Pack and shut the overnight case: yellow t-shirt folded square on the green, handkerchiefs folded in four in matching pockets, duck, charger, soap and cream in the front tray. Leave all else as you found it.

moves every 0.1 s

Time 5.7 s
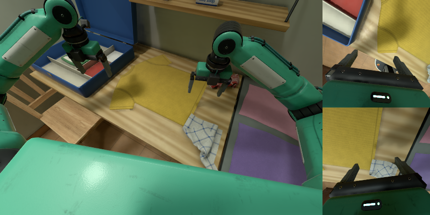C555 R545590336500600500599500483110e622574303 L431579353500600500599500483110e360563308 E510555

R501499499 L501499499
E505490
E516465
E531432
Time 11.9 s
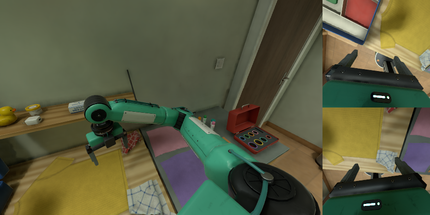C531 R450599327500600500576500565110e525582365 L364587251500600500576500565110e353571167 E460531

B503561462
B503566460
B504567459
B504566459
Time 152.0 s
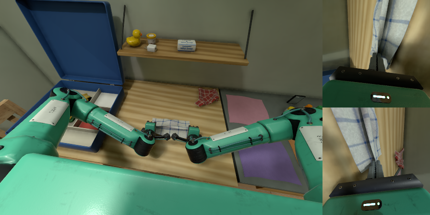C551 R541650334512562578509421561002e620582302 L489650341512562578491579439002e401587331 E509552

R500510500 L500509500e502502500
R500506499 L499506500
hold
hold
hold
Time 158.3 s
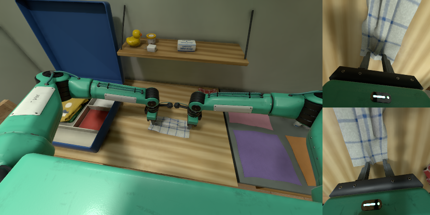C551 R541651342501600503516497599046e622566305 L489651349501600503485504401037e400570336 E509552

R502481491508500499500 L498481491508500499500
R503478487510500499504 L498478488509500499504
R504479486510500498500e510488494 L498479488510500498500
R504483487509500498500e507488496 L498483489510500498500
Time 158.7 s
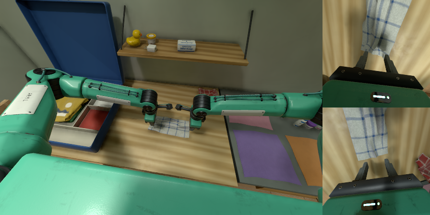C551 R543642337503598517515482597050e626562303 L488643345504598518485518403050e396567335 E509552

R502489492506500499500e504495497 L499491493506500499500
Re501500499
L500499500e502498501
Le501497501
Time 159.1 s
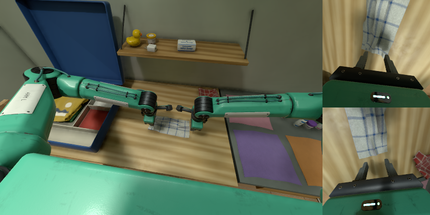C551 R543640336503598521515479597050e628560302 L488641344504598521485521403050e396565335 E509552

hold
hold
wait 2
L501500499
hold
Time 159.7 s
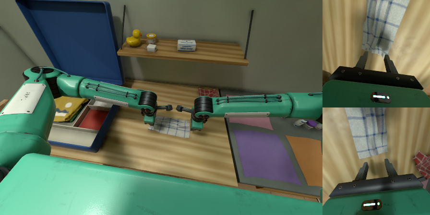C551 R543640336503598521515479597050e628560302 L488641344504598521485521403050e396565335 E509552

hold
hold
R492504496498500500486 L505503496498500501487
R484509493496500500473 L510508493496500501473
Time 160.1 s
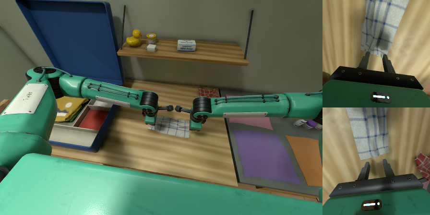C551 R541642335503598519515481597029e627561303 L490642343503598519485519403029e397566336 E509552

R479511491495500501500 L513511491495500501500
R478511490495500501487 L514511490495500501487
R481512491495500501500 L513511490495500501500
R485512493495500500500 L510511492495500501500
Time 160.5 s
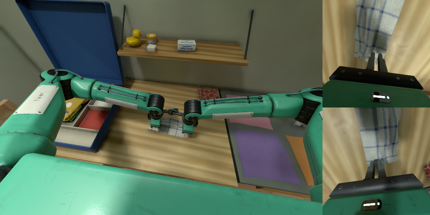C551 R532647331502599511516489598010e619565308 L495648339502599511485511402010e404570338 E509552

R491512495496500500500 L506511496497500501500
R496512497497500501500 L502510498498500500500
R500511498 L500510500499500500500
R501511498500500500503 L500511500500500500503
